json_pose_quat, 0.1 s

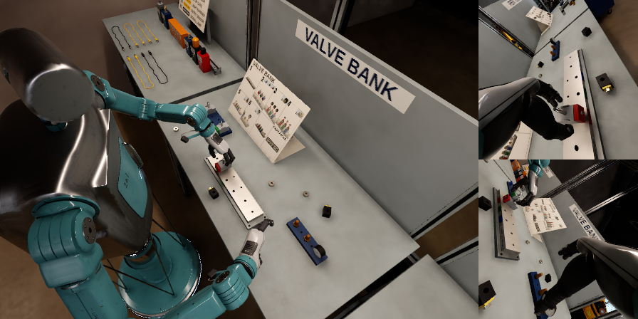R 480 -260 173, 50 18 -84, 45 78 44, 96, tips 15 -12 123, 21 106 124, 4 106 125. L 431 149 99, 2 7 -100, -71 70 3, 51, tips 15 -14 124, 23 -80 125, 6 -80 125. Base. Camera 328 -525 977, 16 59 -79, 97 -26 0
{"right": {"position": [0.480, -0.260, 0.173], "rotation": [0.221, 0.287, 0.917, 0.170], "gripper": 0.096, "thumb": [0.015, -0.012, 0.123], "index": [0.021, 0.106, 0.124], "middle": [0.004, 0.106, 0.125]}, "left": {"position": [0.431, 0.149, 0.099], "rotation": [0.024, -0.386, 0.922, 0.029], "gripper": 0.051, "thumb": [0.015, -0.014, 0.124], "index": [0.023, -0.080, 0.125], "middle": [0.006, -0.080, 0.125]}, "base": [0.000, 0.000, 0.000]}

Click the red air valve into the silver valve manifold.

{"left": {"position": [0.430, 0.149, 0.099], "rotation": [0.079, -0.329, 0.940, 0.047], "gripper": 0.047, "thumb": [0.015, -0.015, 0.124], "index": [0.023, -0.078, 0.125], "middle": [0.006, -0.078, 0.125]}}
